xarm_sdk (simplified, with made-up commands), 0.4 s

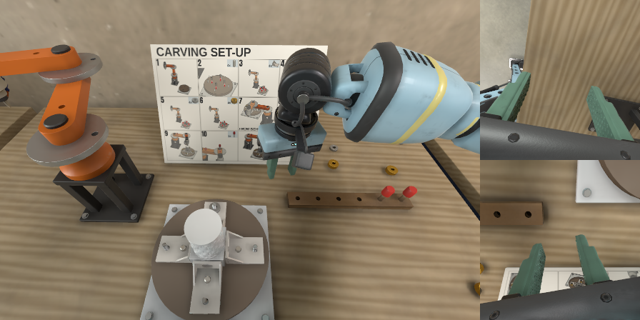R 486 -91 105, 0 1 -100, -21 98 1, 38. L 262 480 207, 1 1 -100, 100 -2 1, 68. Base. Head 0 50. Camera 209 0 471, 64 0 -77, 0 -100 0
right.set_servo_cartesian([485.8, -91.1, 104.9, 179.5, -0.2, -167.7])
right.set_gripper_position(290)
left.set_servo_cartesian([261.6, 479.6, 206.7, 179.6, -0.3, 89.1])
left.set_gripper_position(525)
base.move(0.0, 0.0, 0.0)
head.move(0.0, 50.0)

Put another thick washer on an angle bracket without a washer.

right.set_servo_cartesian([528.4, -182.5, 98.4, 179.9, -0.3, -159.1])
left.set_servo_cartesian([261.5, 479.6, 206.7, 179.7, -0.4, 89.1])
base.move(0.0, -0.2, 0.0)
head.move(0.1, 50.0)
